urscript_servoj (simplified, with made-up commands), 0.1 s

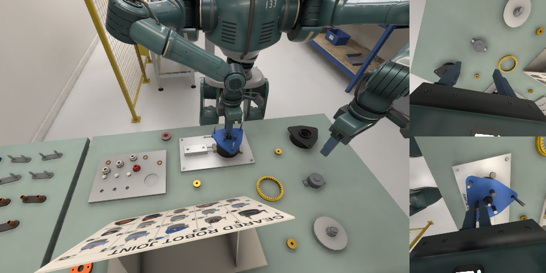R joints 106 20 -120 117 -88 62 -10, 351 -55 102, 1 0 -100, 98 20 1, 8. L joints 110 44 -116 95 -76 78 -103, 490 234 186, -1 1 -100, 50 -86 -1, 73. Torso joints 456. Base. Camera 825 -118 605, -65 -3 -76, -4 100 -1
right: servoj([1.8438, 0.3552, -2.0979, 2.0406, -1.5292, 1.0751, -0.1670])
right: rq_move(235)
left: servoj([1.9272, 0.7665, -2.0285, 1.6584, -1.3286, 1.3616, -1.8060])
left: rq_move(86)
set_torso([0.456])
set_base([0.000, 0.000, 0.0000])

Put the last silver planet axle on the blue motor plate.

right: servoj([1.8320, 0.3507, -2.1059, 2.0362, -1.5447, 1.0673, -0.1609])
right: rq_move(254)
